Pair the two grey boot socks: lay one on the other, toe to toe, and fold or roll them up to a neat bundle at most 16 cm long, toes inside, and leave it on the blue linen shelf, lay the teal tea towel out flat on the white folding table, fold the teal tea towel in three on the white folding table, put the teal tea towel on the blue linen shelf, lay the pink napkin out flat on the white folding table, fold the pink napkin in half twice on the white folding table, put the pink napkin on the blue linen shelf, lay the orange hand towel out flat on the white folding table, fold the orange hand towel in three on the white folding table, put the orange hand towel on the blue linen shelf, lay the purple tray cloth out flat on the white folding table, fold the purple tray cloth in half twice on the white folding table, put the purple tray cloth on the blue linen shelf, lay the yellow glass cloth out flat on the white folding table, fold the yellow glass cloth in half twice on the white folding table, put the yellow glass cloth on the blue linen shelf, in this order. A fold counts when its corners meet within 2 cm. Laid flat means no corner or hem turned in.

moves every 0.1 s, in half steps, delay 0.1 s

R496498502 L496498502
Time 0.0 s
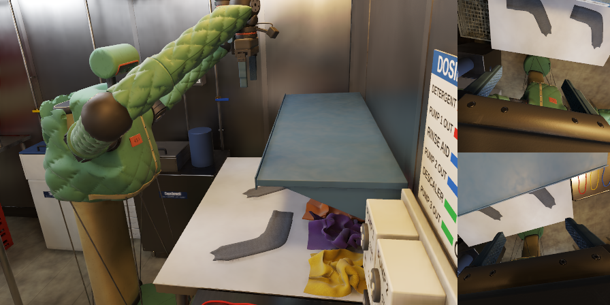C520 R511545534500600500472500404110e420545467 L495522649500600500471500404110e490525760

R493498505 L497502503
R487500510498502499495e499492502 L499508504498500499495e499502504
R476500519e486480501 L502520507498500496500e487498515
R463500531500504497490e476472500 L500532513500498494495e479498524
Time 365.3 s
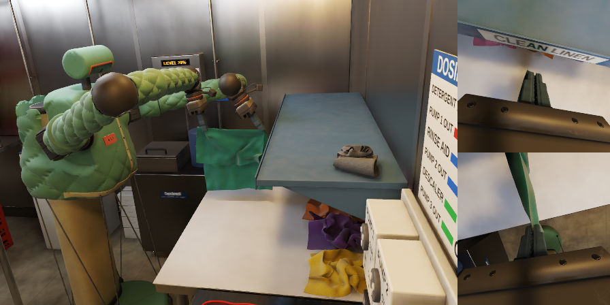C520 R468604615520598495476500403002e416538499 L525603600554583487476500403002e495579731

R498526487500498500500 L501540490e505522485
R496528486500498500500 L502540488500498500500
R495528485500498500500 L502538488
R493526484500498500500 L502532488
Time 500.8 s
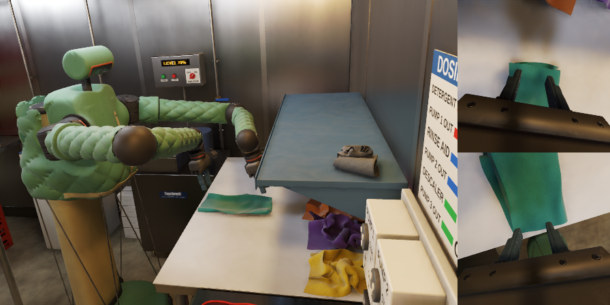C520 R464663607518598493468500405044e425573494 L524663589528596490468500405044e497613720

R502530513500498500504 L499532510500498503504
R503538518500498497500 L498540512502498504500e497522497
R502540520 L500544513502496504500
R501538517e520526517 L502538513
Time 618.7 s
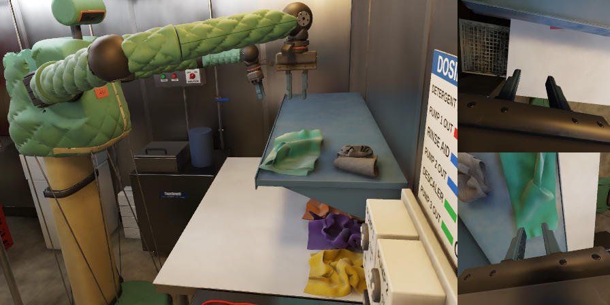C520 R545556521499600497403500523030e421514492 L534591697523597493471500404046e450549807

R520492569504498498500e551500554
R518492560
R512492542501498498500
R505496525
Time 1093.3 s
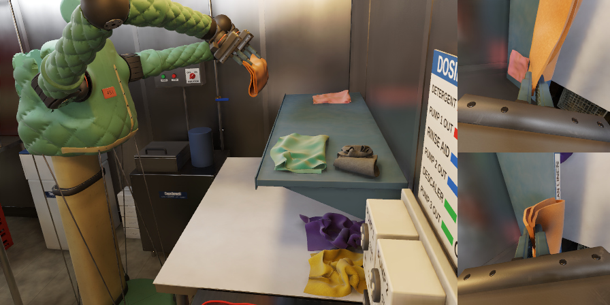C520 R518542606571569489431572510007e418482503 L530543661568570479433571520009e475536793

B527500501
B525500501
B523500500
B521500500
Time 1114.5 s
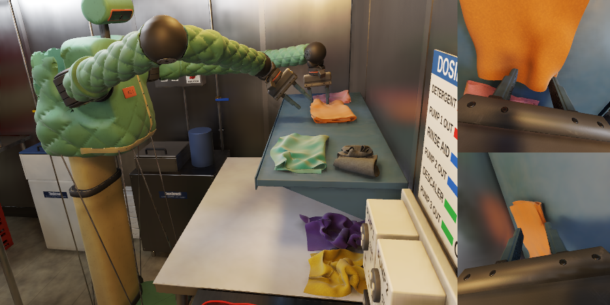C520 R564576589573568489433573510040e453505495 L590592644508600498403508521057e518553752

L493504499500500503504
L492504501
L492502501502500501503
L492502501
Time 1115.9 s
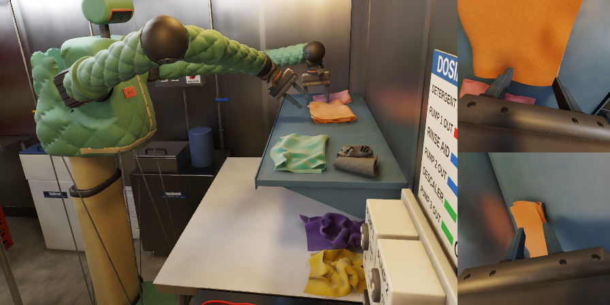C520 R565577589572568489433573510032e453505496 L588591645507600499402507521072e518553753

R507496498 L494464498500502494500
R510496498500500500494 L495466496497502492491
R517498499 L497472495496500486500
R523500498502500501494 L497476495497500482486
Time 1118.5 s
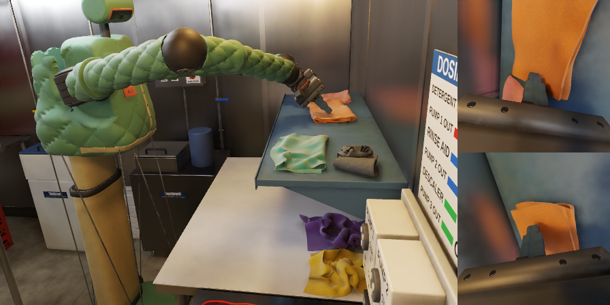C520 R588587588570571489430571511000e464514505 L592587640568571482431570518000e509558768

R502508494 L507510495
R501508493502498501500 L505508497
R498506496 L503504497
hold
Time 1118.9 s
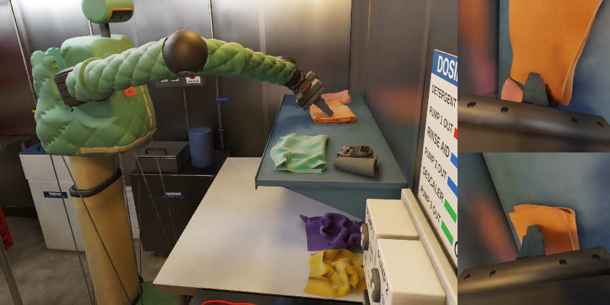C520 R589589587569571489430570510000e464515505 L594589640568571482431570519000e510559767

hold
L497496500
L497496500498500499500
hold
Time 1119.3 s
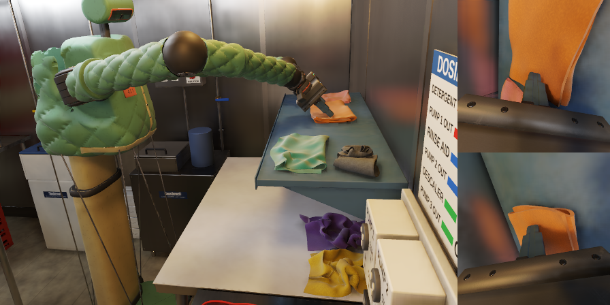C520 R589589587569571490429570510000e464515504 L594590640568571482432571519000e510559767

hold
hold
R497496497
hold
R497496497
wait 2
L497498497
R497498497
R497500497 L497498497
hold
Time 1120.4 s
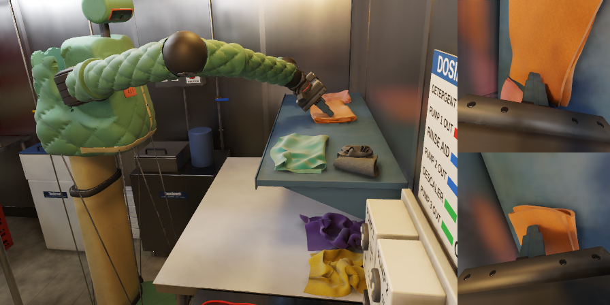C520 R589589586569571490429570511000e464516504 L594590640568571481432571518000e510559767

R496500499 L497500497
R496502499
R498502499 L498498499
R500500497
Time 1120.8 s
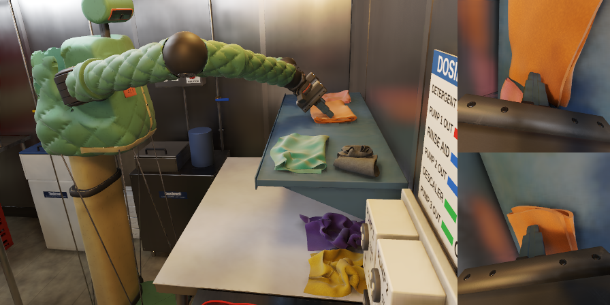C520 R589590586569571490429570511000e464516504 L594590640568570481432571518000e510560767

R501500496 L503498497
R504500495 L507500495
R507498495 L511500493
R511498493 L514498493
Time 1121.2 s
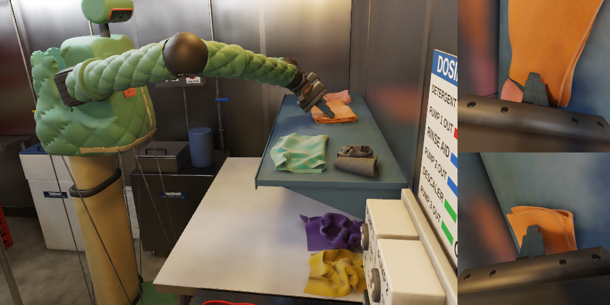C520 R590590586569571490430570511000e465517505 L595590639568570481432571518000e510560767

R512500495 L516498493
R512500495 L516498493
R516500493 L518498491
R516500493 L521498491
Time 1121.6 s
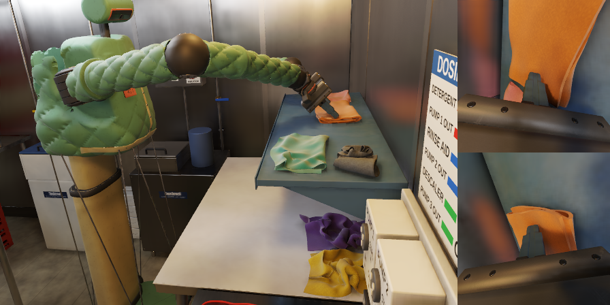C520 R594590585569571490430570511000e465517506 L599590638568571481432571518000e511560765

R516500493 L523498491
R518500491 L523498491
R519500490 L523498491
R519500490 L522498490
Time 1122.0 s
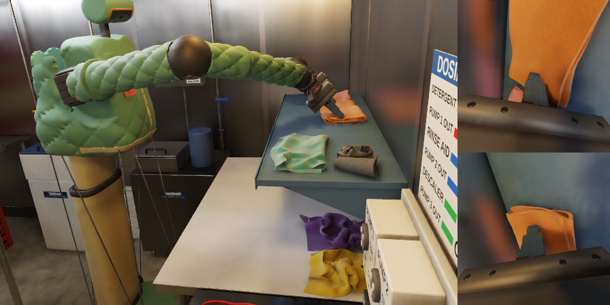C520 R598591584569571490429570511000e467518507 L605590637568571481432571518000e513560762

R518500491 L523500491
R518500491 L523498491
R518500491 L522498493
R516500493 L519500490
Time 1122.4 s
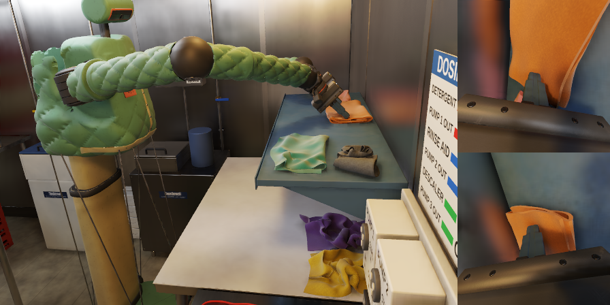C520 R603591582569571490429570511000e468519509 L611590635568570481432571518000e514560758

R515498492 L518500491
R512500492 L516498493
R511500493 L514498493
R510498495 L511498493
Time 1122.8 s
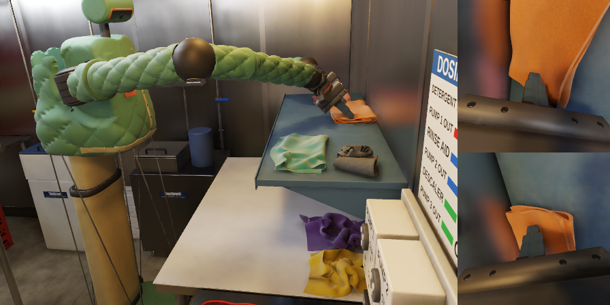C520 R606591581569571490429570511000e469520510 L615590634568570481432571518000e516561756

R505500497 L507500495
R501500496 L504500495
R500500497
L500498497
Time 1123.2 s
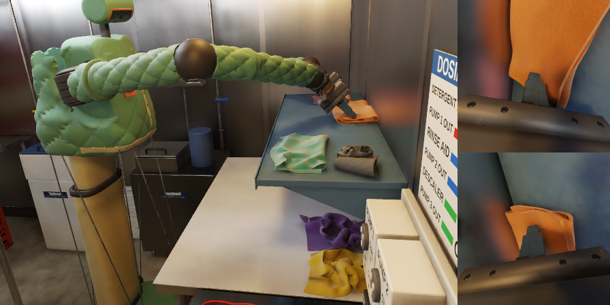C520 R608591580569571490430570510000e470521511 L617591633568570481432571518000e517561754

R497500497
hold
hold
R497492497
R497486497
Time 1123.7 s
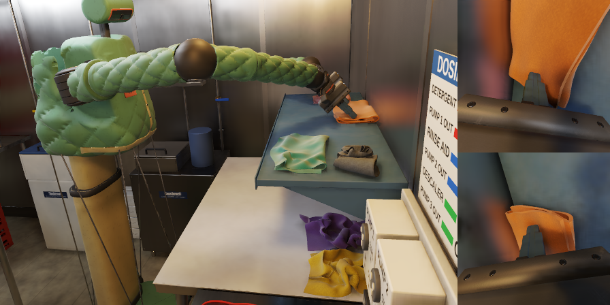C520 R608591580569571490430570510000e470521511 L617590633568570481432571518000e517561754

R495478496
R495472493
R494474492
R493482489
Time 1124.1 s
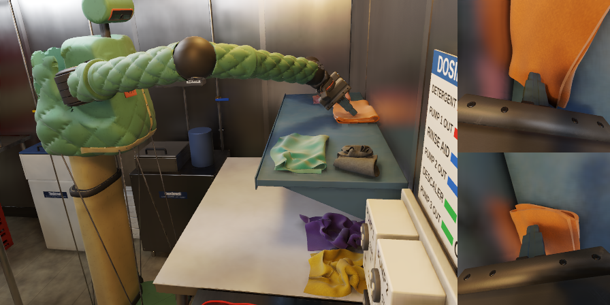C520 R608587580569571490429570511000e469519511 L617590633568570481432571518000e517561754

R496488480
R498490472500502503500
R497494466
R498496462500500503500
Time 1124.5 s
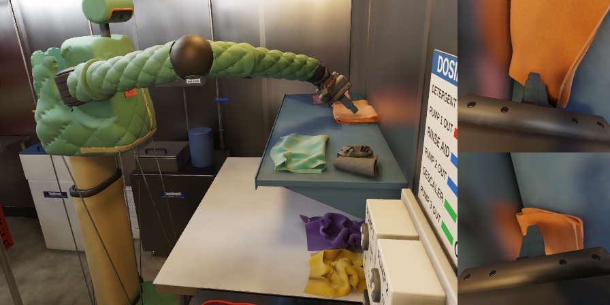C520 R608585576569572489429570511000e468518509 L617590633569570481432571518000e517561754

R498498462500500503500
R497496466500500503500
R497496476500500503500
R496496483
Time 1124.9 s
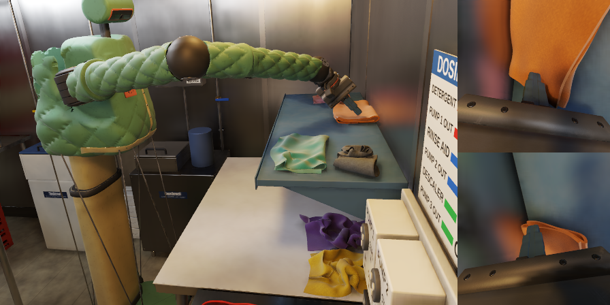C520 R608584568567573489427568511000e466519505 L617590633569570481432571518000e517561754

hold
hold
hold
hold
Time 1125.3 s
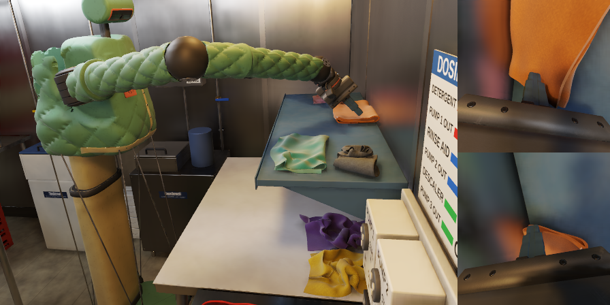C520 R608584566567574489427567511000e465519505 L617590633569570481432571518000e517561754

R500498500
R506500500502498501500
R512504502
R517506504500498500500
R519508506500496500500
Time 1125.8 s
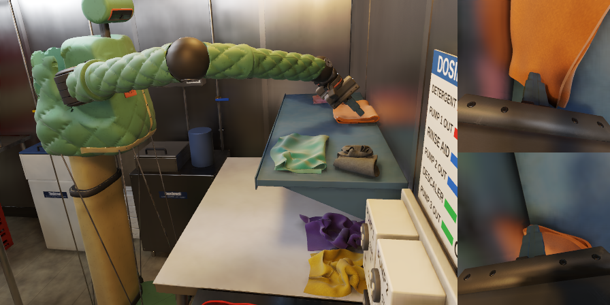C520 R610585566566574490426567511000e466520506 L617590633569570481432571518000e517561754

R519508503500496500500
R516510500e525522532
R513508500500498500500
R506506502
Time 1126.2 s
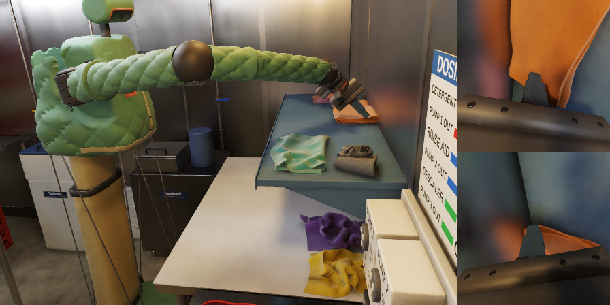C520 R615588567566575492426566509000e469522509 L617590633569570481432571518000e517560754

R500508500
R497506497
R497504497
hold
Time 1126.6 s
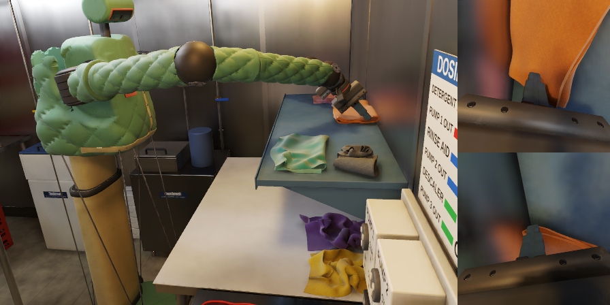C520 R616590568566575492426566509000e470523510 L617590633569570481432571518000e517560754

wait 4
R496498499
hold
hold
R496496499
hold
hold
hold
R496498499
R496500499
